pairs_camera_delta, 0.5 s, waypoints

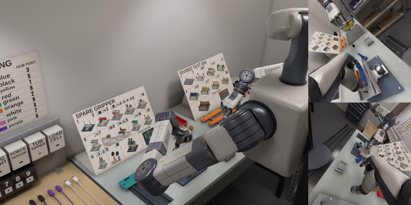R 374 84 1647, 0 87 50, -78 31 -54, 48, tips 15 4 124, 15 90 125, 6 44 74, -10 40 66, -21 39 60. L 132 210 1526, -1 87 50, -72 34 -60, 38, tips 15 -10 124, 15 -82 125, 6 -45 63, -10 -43 56, -22 -42 51. Base. Camera 1059, 0 -87 -50

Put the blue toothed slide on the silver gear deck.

R: position x=+0 y=+0 z=-1 grip=+1 thumb thumb_x=+0 thumb_y=-1 thumb_z=+0 index index_x=+0 index_y=+0 index_z=+0 middle middle_x=+0 middle_y=+0 middle_z=-1 ring ring_x=+0 ring_y=+0 ring_z=+0 little little_x=+0 little_y=+0 little_z=+0 | L: position x=-1 y=+6 z=+2 rotation rx=-0.5 ry=-0.1 rz=-1.0 grip=-15 thumb thumb_x=+1 thumb_y=-19 thumb_z=-2 index index_x=+2 index_y=+18 index_z=-2 middle middle_x=+0 middle_y=+0 middle_z=+0 ring ring_x=+0 ring_y=+0 ring_z=+0 little little_x=+1 little_y=+1 little_z=+0 | base forward=+0 left=+0 turn_left=+0.0
